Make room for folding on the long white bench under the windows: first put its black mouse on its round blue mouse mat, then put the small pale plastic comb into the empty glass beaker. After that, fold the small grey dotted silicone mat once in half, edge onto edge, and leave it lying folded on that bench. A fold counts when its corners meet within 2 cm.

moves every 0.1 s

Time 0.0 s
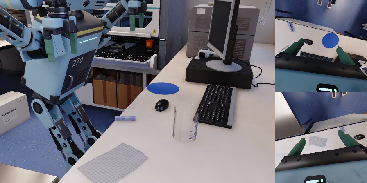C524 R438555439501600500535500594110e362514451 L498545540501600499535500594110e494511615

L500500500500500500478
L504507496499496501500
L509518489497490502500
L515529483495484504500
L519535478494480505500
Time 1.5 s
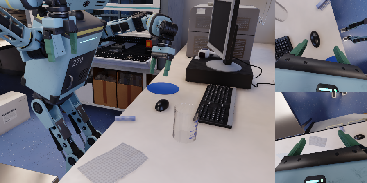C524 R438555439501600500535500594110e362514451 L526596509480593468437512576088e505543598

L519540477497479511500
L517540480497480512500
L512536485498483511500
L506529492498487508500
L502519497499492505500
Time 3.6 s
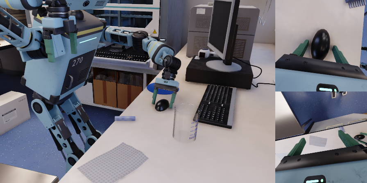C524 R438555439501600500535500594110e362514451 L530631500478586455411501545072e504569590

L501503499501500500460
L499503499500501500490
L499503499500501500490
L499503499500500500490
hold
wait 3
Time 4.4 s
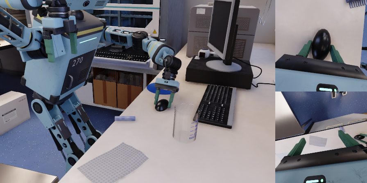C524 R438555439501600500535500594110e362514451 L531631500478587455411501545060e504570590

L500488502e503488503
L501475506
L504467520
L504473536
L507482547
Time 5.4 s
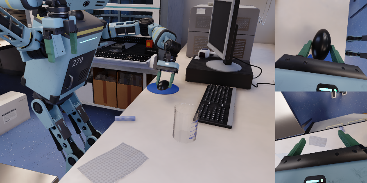C524 R438555439501600500535500594110e362514451 L535618533478587455411501545060e514553629

L506501554
L506504551
L505511542
L504517532
L503520519
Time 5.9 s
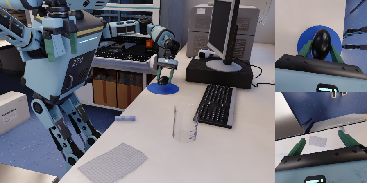C524 R438555439501600500535500594110e362514451 L538622560478587455411501545060e513556650

L501518509
L500516503
L500514502
L500508501
L500503500
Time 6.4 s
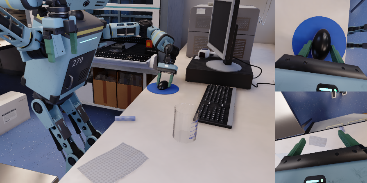C524 R438555439501600500535500594110e362514451 L539630563478587455411501545060e513560651

hold
hold
L500500500500500500514
hold
hold
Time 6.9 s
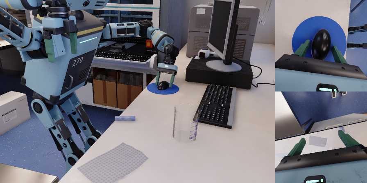C524 R438555439501600500535500594110e362514451 L539630563478587455411501545074e513560651

hold
L500497500500500500511
L500485500e499489501
L500470501e498482503
L500457504e495478509
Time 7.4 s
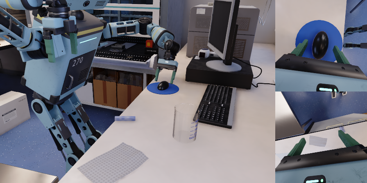C524 R438556439501600500535500594110e363514451 L539622563478587455411501545085e512556651

L499452509e493477513
L498458524
L496469539
L495476547
L495480545
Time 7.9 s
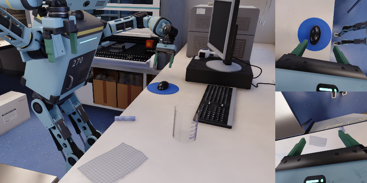C524 R438555439501600500535500594110e362515451 L537604578478587455411501545085e506548666

L496484538
L497489528
L498495515
L499498505
hold
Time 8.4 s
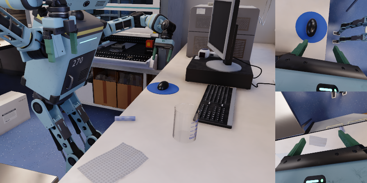C524 R438555439501600500535500594110e363515451 L536599590478587455411501545085e500548676

hold
hold
R499500499
R498502498501501499500
R495504496
R493506493502502498500 L500500500
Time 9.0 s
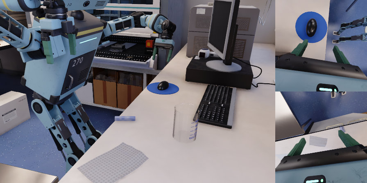C524 R437556438502600501536498593110e361516451 L536599590478587455411501545085e500548676

R491509492502503498500
R491511491503503497500e488521490
R491514491504503497500e488526488
R492518491504503497500e489530487
R494521492504502497500e491532487
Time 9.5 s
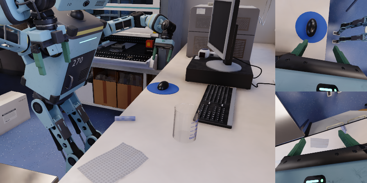C524 R432563433507600507540491591110e355528445 L536599590478587455411501545085e500548676

R497523494505501497500e494535487
R501526497506500497500e498539486
R507528501506499497500e503541485
R513527504505498497500e509540485
R519528508504497498500e516540485
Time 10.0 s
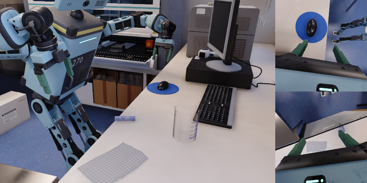C524 R434577432514598517539479590110e355549438 L536599590478587455411501545085e500548676

R525526512503496499500e524539485
R530523517502494499500e530538487
R533519520501492498500e534532488
R535514523499492498500e538524491
R536508525497491499500e541517493
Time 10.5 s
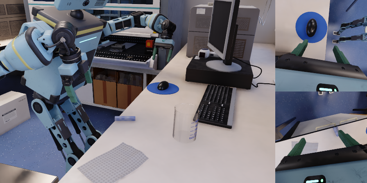C524 R450588441514597521528475593110e372567431 L536599590478587455411501545085e500547676

R536505528495491499500e544513495
R535501528494491498500e544507498
R533498528494491498500e542502500
R530495526493491498500e538497501
R526494524492493498500e536495503
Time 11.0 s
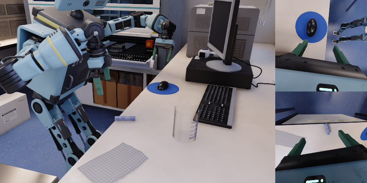C524 R469588457513598512510487599110e395570430 L536599590478587455411501545085e500548676

R522492523492493498500e532494504
R518491520493494498500e526492504
R515494516494495498500e521492504 L500501500
R512494513495496498500e517493504
R508495510496498498500e512494503
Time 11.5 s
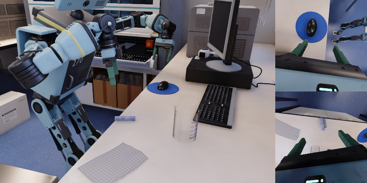C524 R478584467516599501500499600110e409566433 L536599590478587455411501545085e500548676

R505497506498499499500
R502499502499499500500
hold
hold
R500514500500500497460e488500497
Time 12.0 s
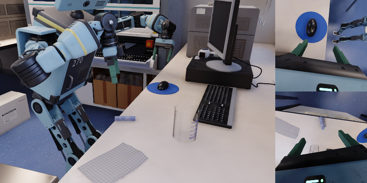C524 R479584468517599500500500600110e411565433 L536599590478587455411501545085e500548676

R501529500500500494460e477505494
R501541500501500491460e471510494
R502546500501500490460e471519495
R502547500500500489471
R502545501500500490500
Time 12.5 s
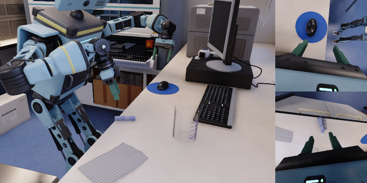C524 R480607468533594500500500600050e398571431 L536599590478587455411501545085e500548676

R502538501500500491500
R501528500500500493500
R500514500
R500505500
hold
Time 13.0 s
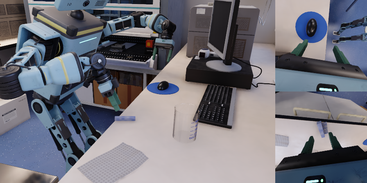C524 R480617468541591500500500600050e391575431 L536599590478587455411501545085e500548676

hold
R501502500501500495490
R502506500501500490500
R502509500500500487500
R502509500500500485500
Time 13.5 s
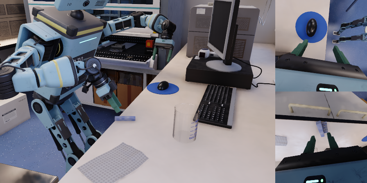C524 R481620468554584500500500600040e386575430 L536599590478587455411501545085e500548676

R502509500500500484500
R502509500500500485500
R500515501500500491500
R499521501
R500520500
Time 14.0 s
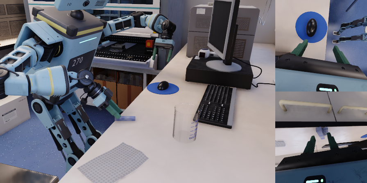C524 R482627468567574500500500600040e378576431 L536599590478587455411501545085e500548676

R500515500
R500508500
hold
hold
R500500500500500500460
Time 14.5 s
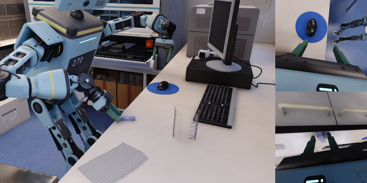C524 R482630468567574500500500600037e378578431 L536599590478587455411501545085e500548676

hold
hold
hold
hold
hold
R500485500498498500500
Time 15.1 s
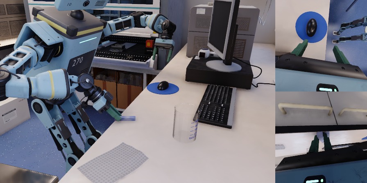C524 R482630468567574500500500600017e378578431 L536599590478587455411501545085e500548676

R500468500494495501500
R500458500487488502500
R500457500482482503500
R500456499479478504500
R500457499478478505500
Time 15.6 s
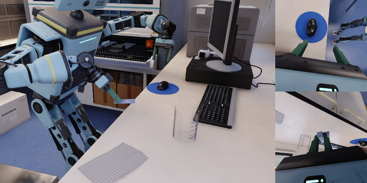C524 R481608468564577497471528592017e380572430 L536599590478587455411501545085e500548676

R502458498478478505500e516489498
R507459496479478505500
R515463492479477505500
R523468489479477505500
R530478486480477506500
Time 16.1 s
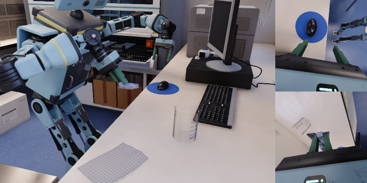C524 R487589465559580492438551560017e392568430 L536599590478587455411501545085e500548676

R535485484480477506500
R538491482479477506500
R538494481480477506500
R539496481480476506500e532493508
R538496481481476507500
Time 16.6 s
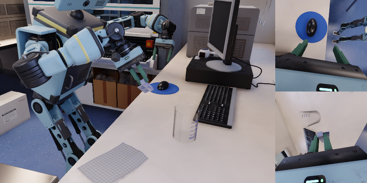C524 R509584455553583486416554501017e412566433 L536599590478587455411501545085e500548676

R538495481481476507500
R539495481481476507500
R539496482481476507500
R539495481481475508500
R539495481482476509500
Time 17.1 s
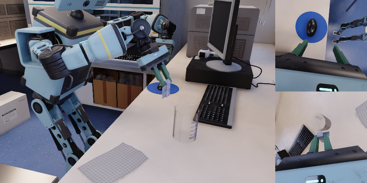C524 R530581445548586481421533448017e430561441 L536599590478587455411501545085e500548676

R539495481483476509500
R537495482484477508500
R534495483485478507500
R529495485487481506500
R523496488489485505500
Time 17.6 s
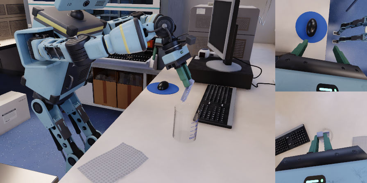C524 R547579437544587477446505416017e448554457 L536599590478587455411501545085e500548676

R514498492493492503500
R506499496497497501500
hold
hold
R498516500
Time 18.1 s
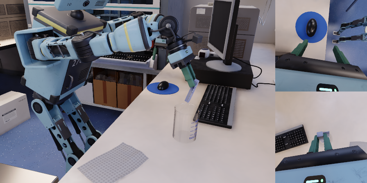C524 R550579435543587476450501413017e453552463 L536599590478587455411501545085e500548676

R497531500
R498542499e491521486
R500543500e493519490
R500544501
R499541500
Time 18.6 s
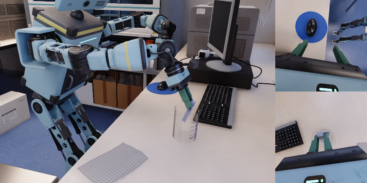C524 R549601436543587475450500413017e449562457 L536599590478587455411501545085e500548676

R500533500
R500526500
R500519501
R500516500
R500509500
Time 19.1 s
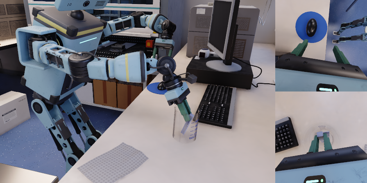C524 R549613435543587475450500413017e449569456 L536599590478587455411501545085e500548676

hold
hold
R500500500500500500510
R500500500500500500508
hold
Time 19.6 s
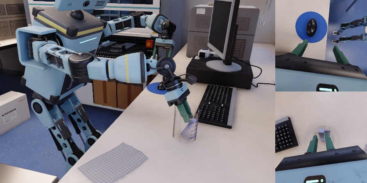C524 R549614436544587475450501413025e448570456 L536599590478587455411501545085e500548676

hold
R500498500
R500486500
R500472500
R500459500
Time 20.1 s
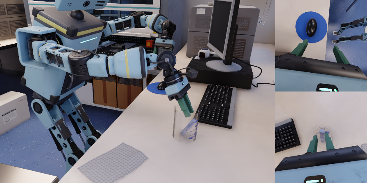C524 R549608435544587475450501413025e449567456 L536599590478587455411501545085e500548676

R498453498500500501505
R486461491501501502500
R473475483503502503500
R462493475505503504500e474494475
R458505472505503506500
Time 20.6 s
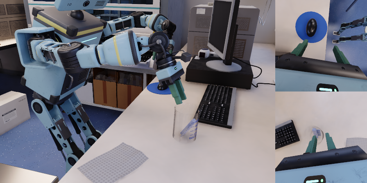C524 R537592427538590478447502415030e443559451 L536599590478587455411501545085e500548676

R456512471505504506500
R457513472506504506500
R456513471506504506500
R456512471505504507500
R456512472505504507500
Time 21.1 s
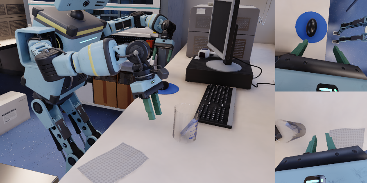C524 R513599412526595485441503419030e427562440 L536599590478587455411501545085e500548676

R456512472505504506500
R456512472505504506500
R456512472505504507500
R457512472505504507500
R456512471505504506500e480499493
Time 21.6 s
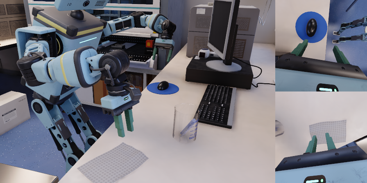C524 R492604398516598491436503424030e414565434 L536599590478587455411501545085e500548676

R456512472504504506500
R456512472504504507500
R459515474504504507500
R464519477504504506500
R474523484503503505500
